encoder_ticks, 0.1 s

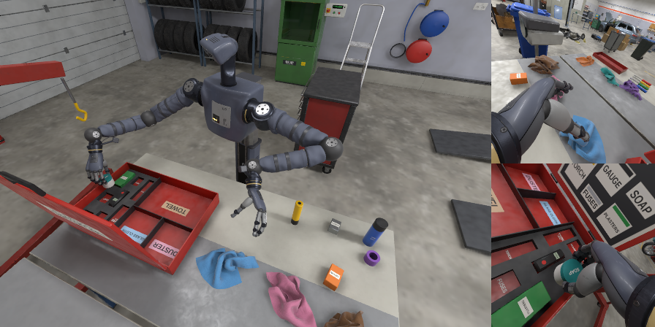R joints 45 42 -25 70 73 -75 -41, 628 -355 135, -1 1 -100, 72 69 0, 46, tips 15 16 124, 21 77 125, 4 78 125, -13 72 121, -27 74 109. L joints 64 87 -83 137 14 -82 164, 483 414 242, 78 -10 -62, -13 -99 0, 96, tips 15 10 124, 21 -104 125, 4 -104 125, -13 -105 122, -28 -103 103. Torso joints 755. Base. Camera 873 697 982, -60 -43 -67, -59 81 1
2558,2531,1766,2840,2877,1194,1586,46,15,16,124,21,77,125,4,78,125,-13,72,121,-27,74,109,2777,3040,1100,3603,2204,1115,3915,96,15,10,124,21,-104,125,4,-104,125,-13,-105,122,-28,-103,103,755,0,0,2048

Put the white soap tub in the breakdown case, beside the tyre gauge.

2618,2479,1746,2717,2857,1212,1525,32,16,36,120,20,65,123,4,71,124,-12,70,121,-27,74,109,2777,3040,1100,3604,2203,1116,3915,96,15,10,123,21,-103,124,4,-105,125,-13,-105,122,-28,-103,104,755,0,0,2048
